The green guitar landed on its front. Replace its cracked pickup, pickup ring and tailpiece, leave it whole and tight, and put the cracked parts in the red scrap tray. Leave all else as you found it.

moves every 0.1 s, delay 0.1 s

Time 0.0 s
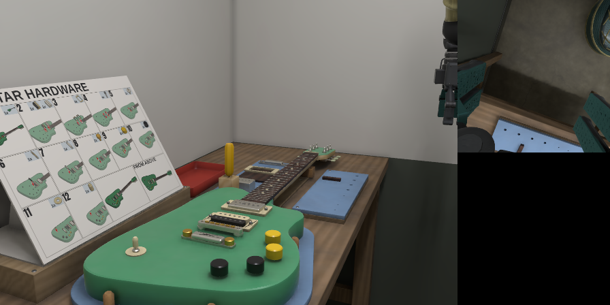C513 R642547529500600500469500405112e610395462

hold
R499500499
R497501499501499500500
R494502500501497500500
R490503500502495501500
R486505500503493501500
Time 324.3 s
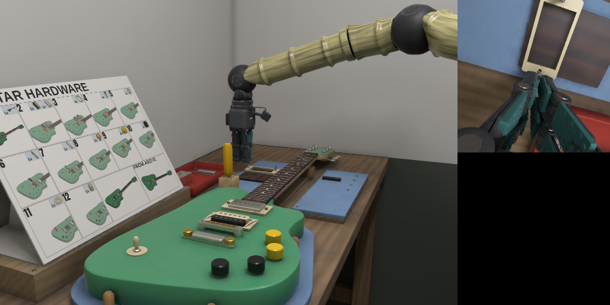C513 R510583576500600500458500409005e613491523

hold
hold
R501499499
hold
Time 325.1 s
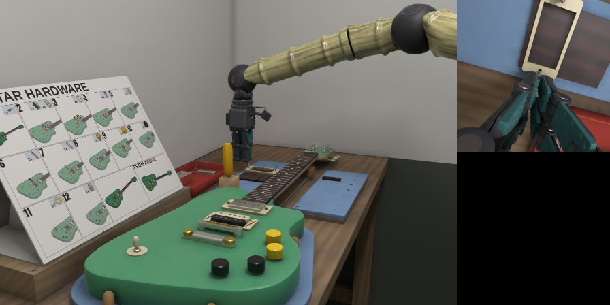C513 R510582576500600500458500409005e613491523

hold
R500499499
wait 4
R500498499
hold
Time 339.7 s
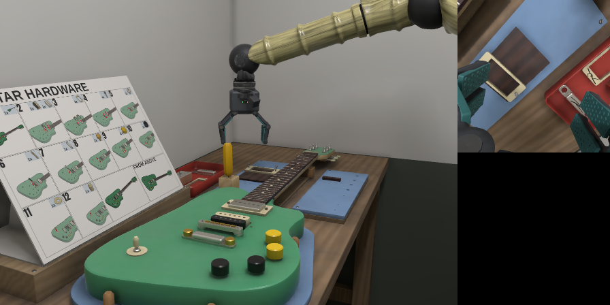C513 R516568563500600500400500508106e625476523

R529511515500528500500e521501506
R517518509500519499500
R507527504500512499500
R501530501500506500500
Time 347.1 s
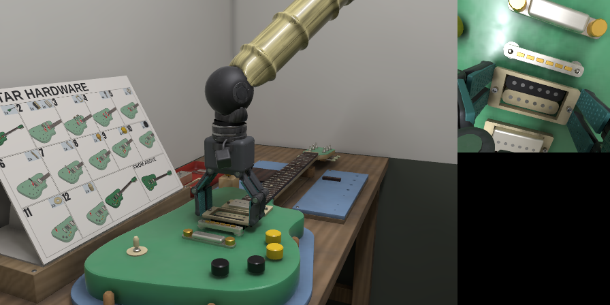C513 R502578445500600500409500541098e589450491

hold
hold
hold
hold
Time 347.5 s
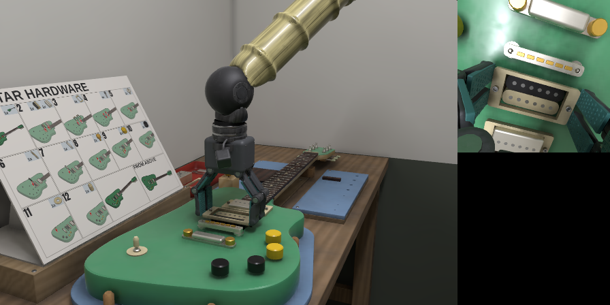C513 R502577445500600500409500542098e590450491

hold
hold
R500500499
R500501498501501500500
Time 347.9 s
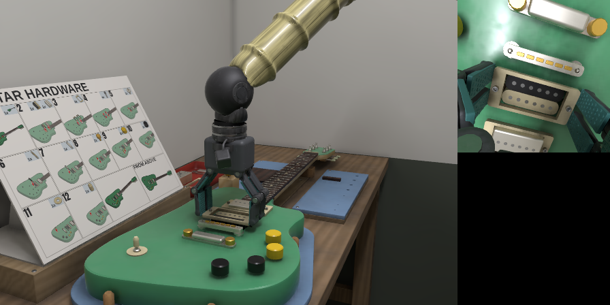C513 R502577445500600500409500542098e590450491

R500501499501500500500
R501501500500498500500
hold
R501501501500500500500
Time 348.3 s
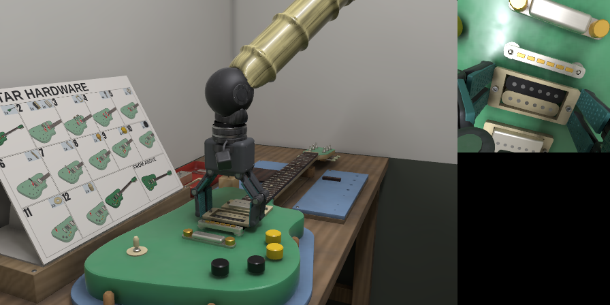C513 R503578445500600500409500540098e589450491

R500500500500501500500
R499500500500502500500
R499499500500500500500
R499499500500498500500
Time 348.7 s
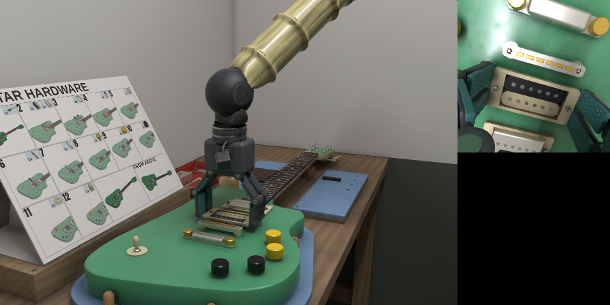C513 R502578445500600500409500541098e589450490

R499500499
hold
R499500499500501500500
R500500500500502500500
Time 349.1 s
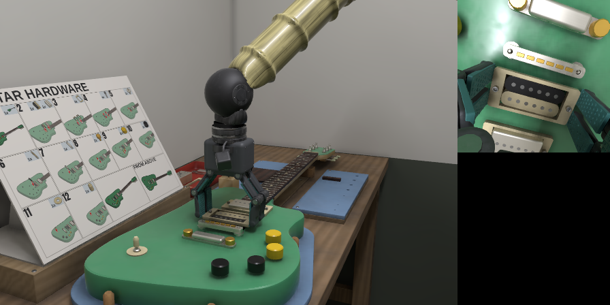C513 R502578445501600500409500541098e589450490

hold
R500499501500499501500
hold
hold
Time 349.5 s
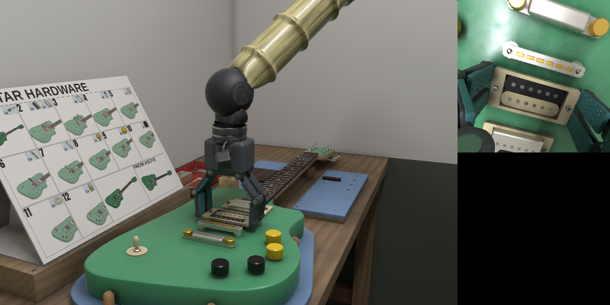C513 R502578445500600500409500541098e589450491

R500500500
hold
hold
R500500500
R500501500
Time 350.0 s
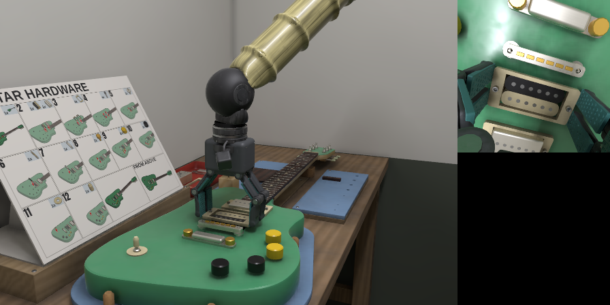C513 R502578446500600500409500541098e589450491

R500503499
R500504499
R500504499
R500504499
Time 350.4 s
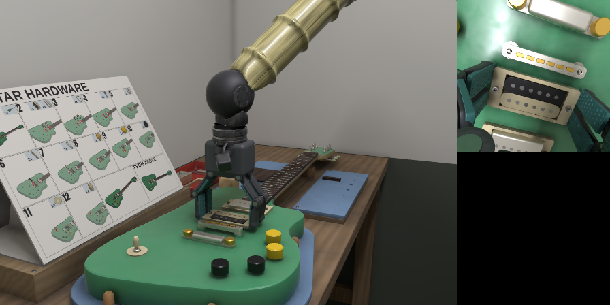C513 R502579445500600500409500541098e589450490

R500503500
hold
hold
R500500500
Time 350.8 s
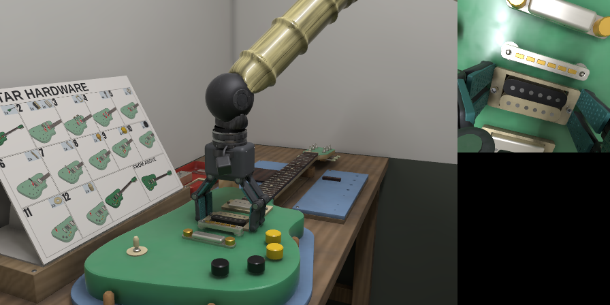C513 R502580445500600500409500541098e588451490

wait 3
R500500500500500500514
R500500500500500500508
hold
hold
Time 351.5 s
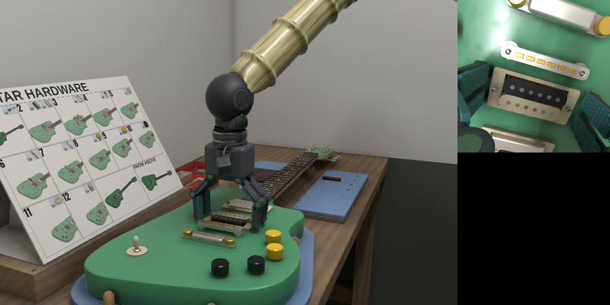C513 R502580446500600500409500541106e588450490

hold
hold
R500491499
R500482500500499500500
R500473506501494500503e514493506
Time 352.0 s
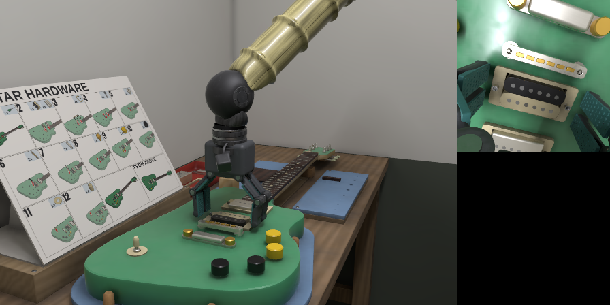C513 R502576446500600500409500541106e590448490

R499470514501487500489
R499471528500474500500
R500476539500462499477e527514528
R500479542500457499500e527520530
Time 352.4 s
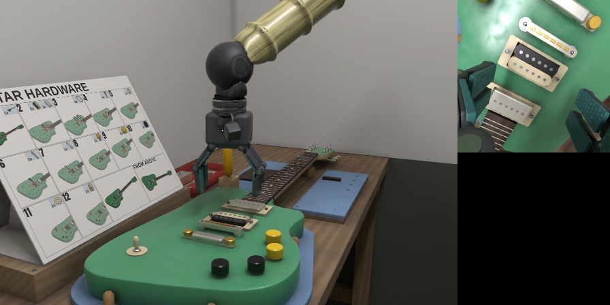C513 R502564457500600500400500504085e600450499

R500483539500456500491e523520526
R500485536500455500500e521524525
R499485534501455500500e518524522
R499486534501455500491e517524520
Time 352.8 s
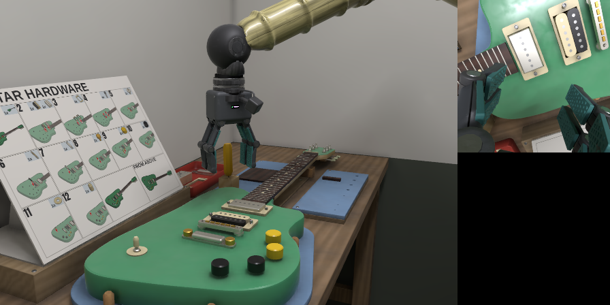C513 R501557473500600500420500440076e609460510

R501487534501455500500e516522518
R502489534500455500491e516523517
R502490536500456500500e515522515
R501492538501457500491e511517511
